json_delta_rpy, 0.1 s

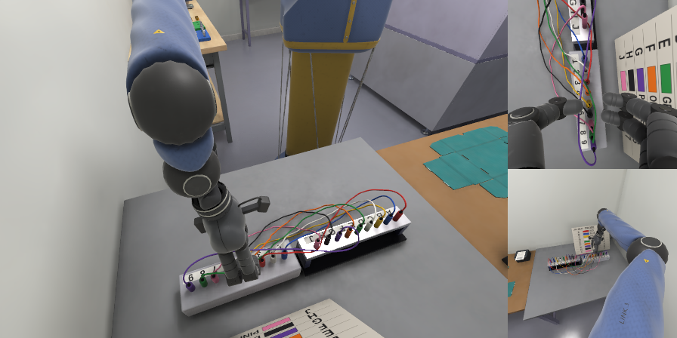R 998 -189 168, 0 21 -98, 95 32 7, 28, tips 0 -26 159, 15 25 160, -15 25 160. Base. Camera 1189 -111 652, -66 -16 -73, -18 98 -5

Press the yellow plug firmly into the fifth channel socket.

{"arm": {"position": {"x": 1.8, "y": -4.9, "z": -9.3}, "rotation": {"roll": -3.1, "pitch": 0.0, "yaw": 2.2}}}
